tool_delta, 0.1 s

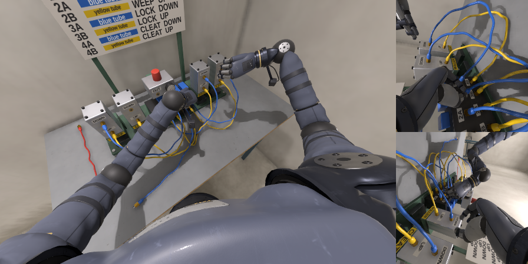R 107 355 526, -59 50 63, -73 0 -68, 12, tips 15 28 124, 15 66 125, 7 44 75, -10 40 66, -21 39 60. L -64 491 460, -36 83 42, -75 0 -66, 0, tips 14 -38 123, 17 -53 124, 6 -45 62, -10 -43 56, -22 -42 51. Base. Camera 601, 0 85 53, 100 0 0

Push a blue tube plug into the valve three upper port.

R500500499500500500499t501500500i500500500m500500500r500500500l500500500 L503500501500501500500t503494498i500503499m500501501r500500501l500501501 B500500500
